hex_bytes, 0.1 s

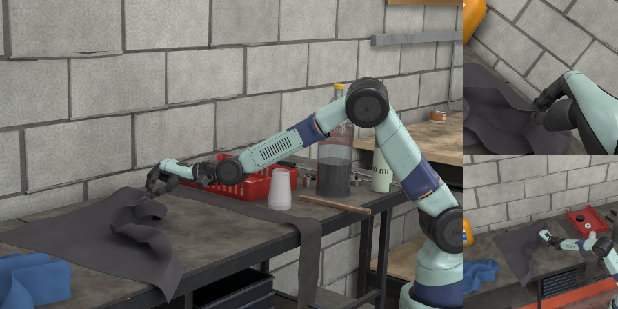R -201 514 1819, -63 74 21, -70 -67 23, 0, tips 15 37 125, 25 48 125, 6 51 126, -10 42 56, -22 42 51. Camera 1524, 1 22 98, 100 -2 0

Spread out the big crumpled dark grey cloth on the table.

7EE7FA7B18188257E9FFF800800800800800800800800800800800800800800800
